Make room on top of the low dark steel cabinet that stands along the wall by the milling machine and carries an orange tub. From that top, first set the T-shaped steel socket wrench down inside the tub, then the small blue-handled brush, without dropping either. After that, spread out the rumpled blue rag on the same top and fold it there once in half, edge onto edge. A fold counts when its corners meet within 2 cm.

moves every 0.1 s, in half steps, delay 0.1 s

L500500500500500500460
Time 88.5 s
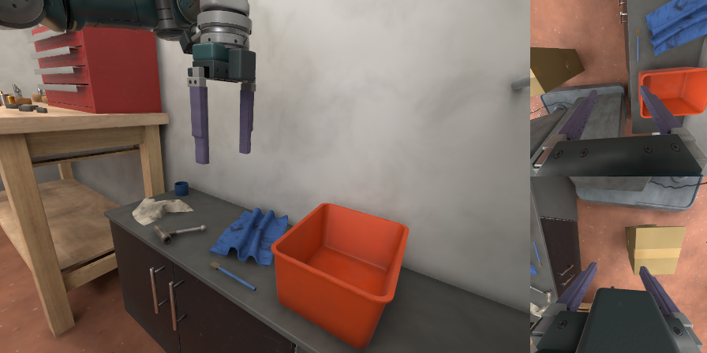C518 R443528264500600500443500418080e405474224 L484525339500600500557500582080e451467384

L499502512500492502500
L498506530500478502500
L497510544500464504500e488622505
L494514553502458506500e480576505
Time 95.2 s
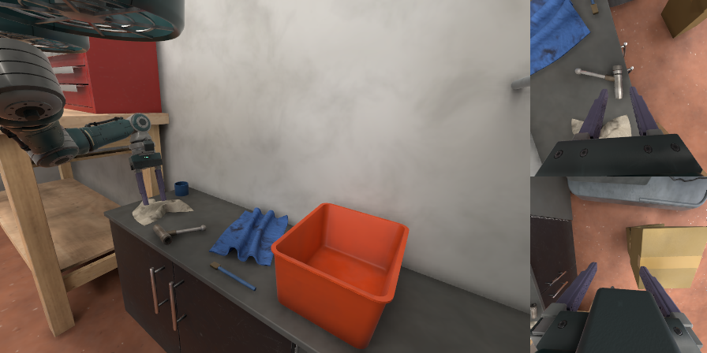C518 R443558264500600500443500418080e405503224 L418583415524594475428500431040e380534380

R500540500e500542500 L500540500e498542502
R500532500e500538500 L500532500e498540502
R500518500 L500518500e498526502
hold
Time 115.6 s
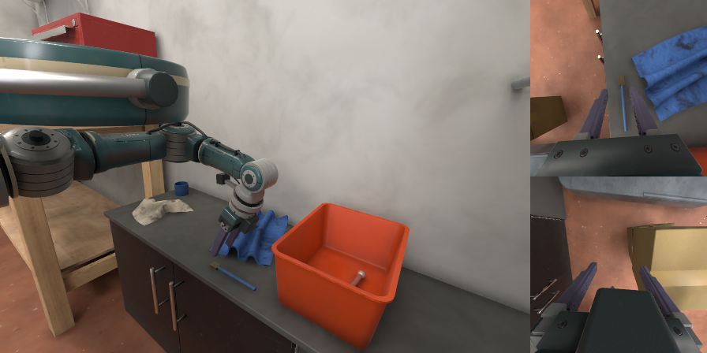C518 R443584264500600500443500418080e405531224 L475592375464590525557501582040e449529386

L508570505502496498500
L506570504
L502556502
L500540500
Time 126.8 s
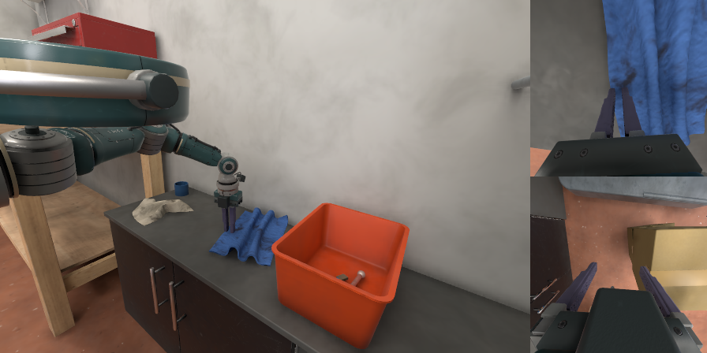C518 R443584264500600500443500418080e405531224 L473610425502600507595500468012e426528398

L460502507498504500500
L441504512500506500500
L433504513500506500500
L427504513500506502500e436498504
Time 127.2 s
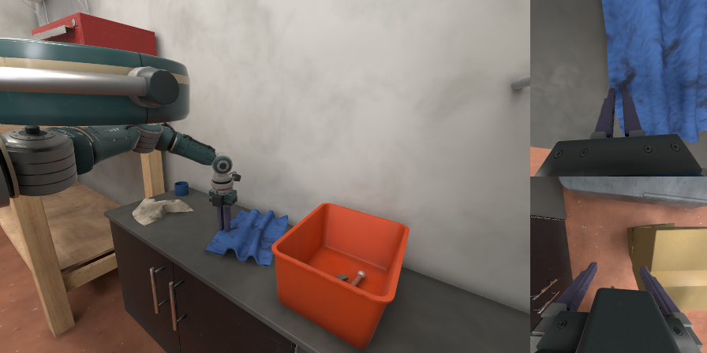C518 R443584264500600500443500418080e405531224 L467610426503600506594499466012e421527399

L427504513500508502500e432512503
L427504513500508502500e438510500
L427504513500508502500
L427504513500508502500
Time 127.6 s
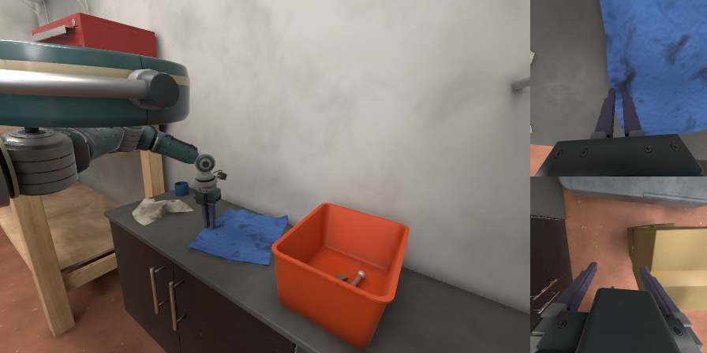C518 R443584264500600500443500418080e405531224 L454610429503600506592499462012e408527399

L429504513498508502500
L435504512498506502500
L443506510500504502500e459510491
L462506505500504500500e469508492
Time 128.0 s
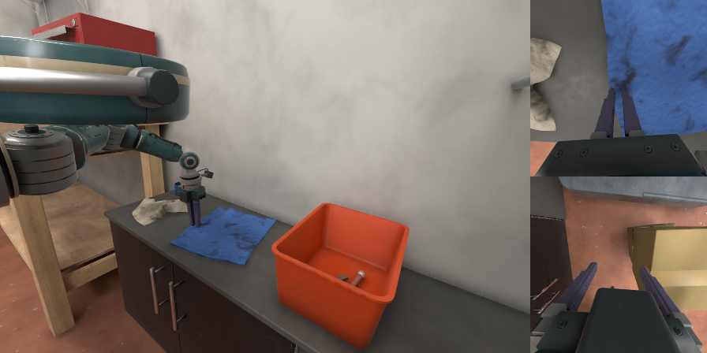C518 R443584264500600500443500418080e405531224 L441610431503600506590499457012e399526398

hold
hold
hold
hold
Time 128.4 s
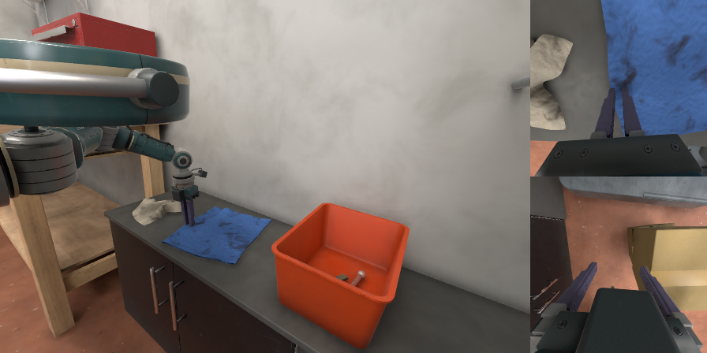C518 R443584264500600500443500418080e405531224 L437610432504600506590499456012e395527397

L501482508500500502518
L508460524502498502500e512492503
L521452549510490499500e520494505
L533458568516480497500e530502506
